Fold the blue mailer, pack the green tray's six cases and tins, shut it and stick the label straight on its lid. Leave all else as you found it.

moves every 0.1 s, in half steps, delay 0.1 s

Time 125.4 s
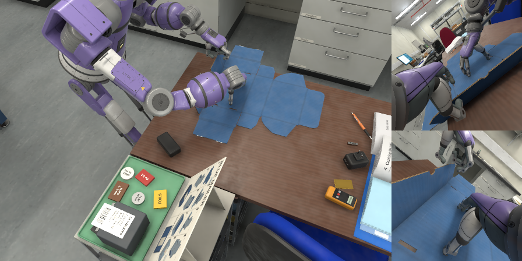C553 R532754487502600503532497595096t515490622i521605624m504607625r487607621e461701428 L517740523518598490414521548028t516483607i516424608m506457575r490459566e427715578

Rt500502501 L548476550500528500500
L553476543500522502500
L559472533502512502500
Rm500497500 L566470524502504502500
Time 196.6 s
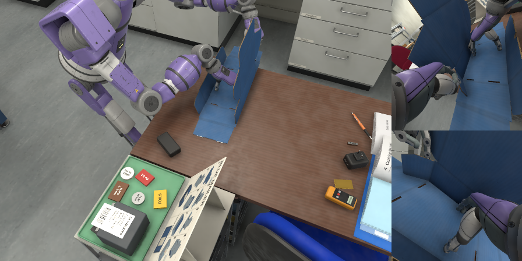C553 R526754489502600499596497471091t515494624i521599626m504599625r488600621e447717444 L553740537499600497465503594000t533422595i525393622m505460563r490463559e481704588

Rt510513503 L514528520479504510500i510495497
Rm501498501 L512532520479504508500i508498498m500500501
L510534519481504508500
L510534517481502506500i504504502
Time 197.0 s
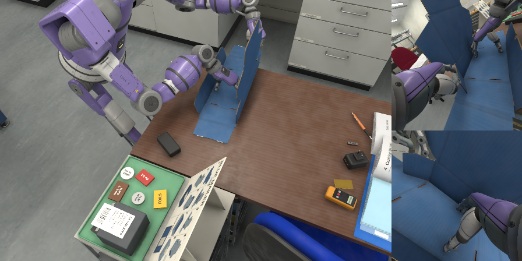C553 R526754489502600499596498471090t515494625i521599626m505599625r488600621e447717444 L555746541493598480466516593000t533422595i534383618m505460564r490463559e482706585

L511534513483502506500i503505502
R498520502t510512501m500497501 L509534513485502506500i501505502
L506534515485500506500i499504502
L502530514483500506500i498504502
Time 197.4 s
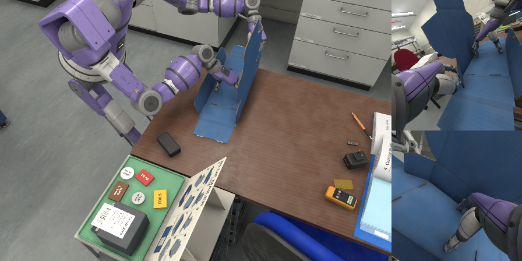C553 R526754489502600499596498471090t515495625i521599626m505600625r488600621e447717444 L556751543488595470466525591000t533422595i537387619m505460564r490463559e485707582

L497524512483500508500i497504502
Rm500496502 L487508505487500505500i497504502
L478494495i497504501
L473488489i497503501
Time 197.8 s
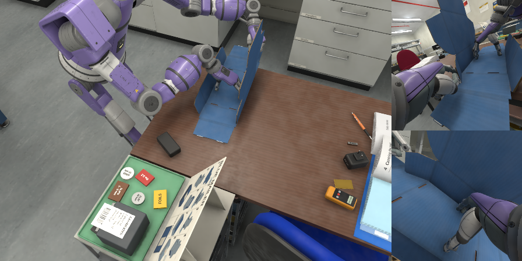C553 R526754489502600499596498471089t517495624i521599626m504599625r488600621e447717444 L555755544485590458464534587000t533422595i532390621m505460564r490463559e485708580

Rt508512501 L475488487i497502500
L487494490i498500500
Rt507511502 L496500496
Li500498500
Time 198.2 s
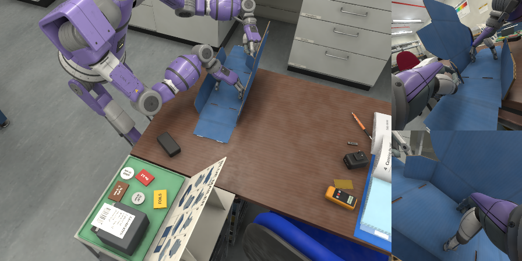C553 R526754490502600499596498471089t517496624i521599626m504599626r488600621e447717444 L551753542485590459464534587000t533422595i528393622m505460564r490463559e481709582

Rt506511502m501496500 Li500499500
L498500498i501498500
Rt506510501m501496500 L491496487i502499499
Rt505510501 L485494476
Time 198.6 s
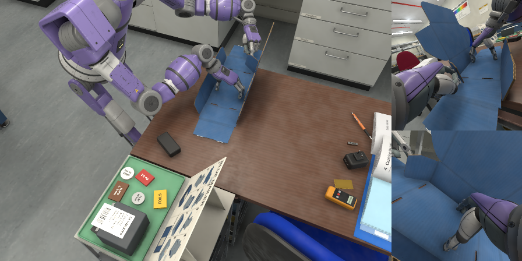C553 R526754490502600499596498471088t517496625i521599626m504599625r488600621e447717445 L550753542485590459464534587000t533422595i527392622m505460564r490463559e480709582

L483492470i502499499
L486492468
L490490465i502499500
Rt504510502 L494492465
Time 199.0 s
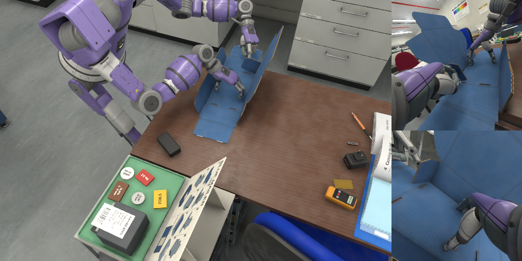C553 R526754490502600500596498471089t516495624i521599626m504599625r488600621e447717445 L547751535485590459464534587000t533422595i528391621m505460564r490463559e476712582

L502494464i502499500
Rm502495501 L506498466i501498499
L505500476
hold
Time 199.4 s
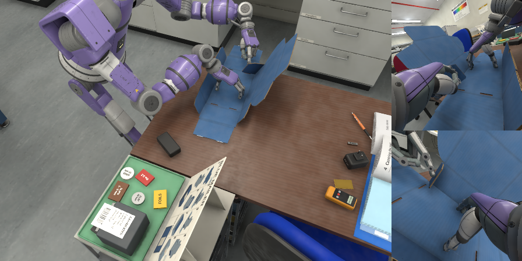C553 R526754490502600500596498471089t516496625i521599626m504599625r488600621e447717445 L547749529485590459464534587000t533422595i530391622m505460564r490463559e476713580

Rt503509502
Li500499500
Rt503509501
Rt503508501 L503502508
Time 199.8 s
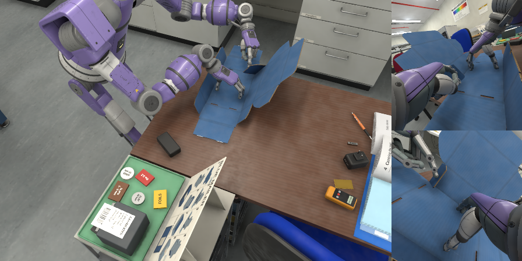C553 R526754490502600500596498471088t516496625i521599626m505598625r488600621e447717445 L547749528485590459464534587000t533422595i529390621m505460564r490463559e476713579

Rt502508501m501496501 L506504535
L509506559
Rt502508501m500496501 L514508572
L512510572i499501500
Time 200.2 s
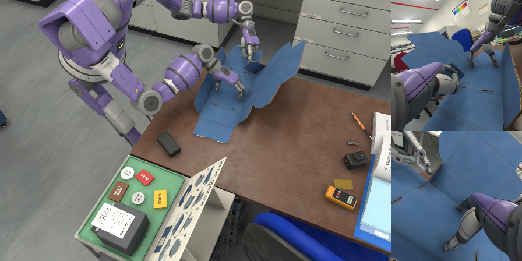C553 R526754490502600500596498471088t516495625i521599626m504598625r488600621e447717445 L547750534485590459464534587000t533422595i529389621m505460564r490463559e477711581

Rt502507501 L502508573500500498500
Rm501497500 L485506573499500494500
L468506571497500492500
L454508565497500490500
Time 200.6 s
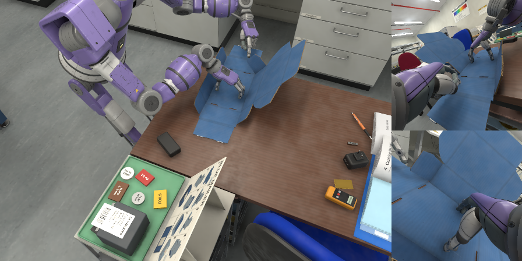C553 R526754490502600500596498471089t515495624i521599626m504598625r488600621e447717445 L547751551488590457465536586000t533422595i529390621m505460564r490463559e475708587

L447512556499500488500
Rt502507501 L442516548499500488500
L439518541499500488500
Rm501497501 L437520535499500488500
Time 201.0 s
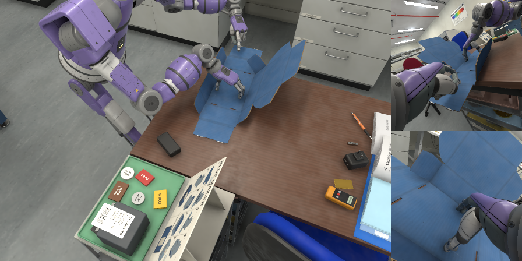C553 R526754490502600500596498471088t515495624i521599626m504598625r488600621e447717445 L537753561495590457468540586000t533422595i529390621m505460564r490463559e465709591

L435524523
L439526503
L457528473500502500500
L473528455
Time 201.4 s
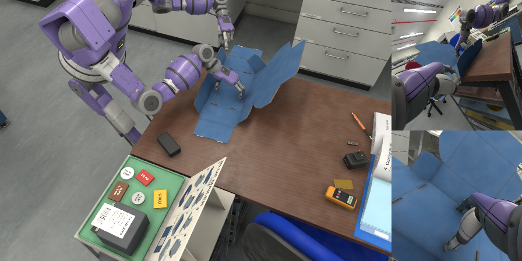C553 R526754490502600500596498471088t515495624i521599626m504598625r488600621e447717445 L524758566500590456470542586000t533422595i529390621m505460564r490463559e452710591

Rt501507502 L490516467
hold
Rm500498502 L502500498
Rt501507501
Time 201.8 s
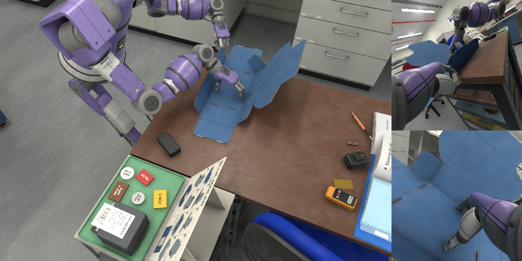C553 R526754490502600500596498471088t515495625i521599626m504598625r488600621e447717445 L520761560500590456471542586000t533422595i529390621m505460564r490463559e448712589

L504498498
Rt502506501m501498501 L516492498
L529484493
Rt502505501 L540486489
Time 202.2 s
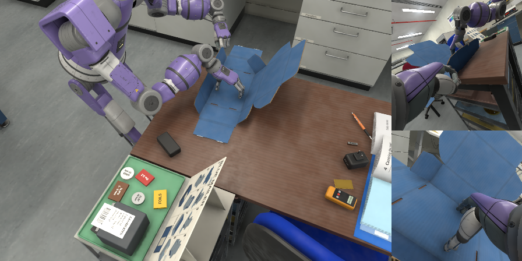C553 R526754490503600500596497471088t515496625i521599626m504598626r488600621e447717445 L522760559500590456471542586000t533422595i529390621m505460564r490463559e450712589

Rm501499500 L540490483
L539494476
L534494472
L526496469i499499500
